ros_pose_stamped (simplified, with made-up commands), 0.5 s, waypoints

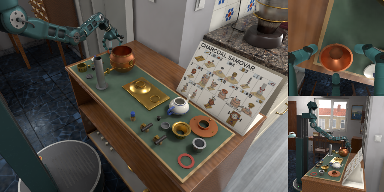R 635 236 52, 0 0 -100, -98 18 0, 87, tips 0 -52 153, 45 26 153, -45 26 153. Base. Camera -19 -886 778, 48 57 -67, 77 -64 0
pose: {position: {x: 0.6349, y: 0.2360, z: 0.0522}, orientation: {x: 0.641, y: -0.768, z: -0.001, w: 0.000}}
gripper: {position: 0.0872}
thumb: {thumb_x: 0.0000, thumb_y: -0.0521, thumb_z: 0.1528}
index: {index_x: 0.0449, index_y: 0.0259, index_z: 0.1528}
middle: {middle_x: -0.0449, middle_y: 0.0259, middle_z: 0.1528}
base: {forward: 0.0000, left: 0.0000, turn_left: 0.000}

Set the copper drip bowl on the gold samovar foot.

pose: {position: {x: 0.6353, y: 0.2361, z: 0.0482}, orientation: {x: 0.641, y: -0.768, z: -0.001, w: -0.002}}
gripper: {position: 0.0798}
thumb: {thumb_x: 0.0000, thumb_y: -0.0471, thumb_z: 0.1528}
index: {index_x: 0.0409, index_y: 0.0239, index_z: 0.1528}
middle: {middle_x: -0.0409, middle_y: 0.0239, middle_z: 0.1528}
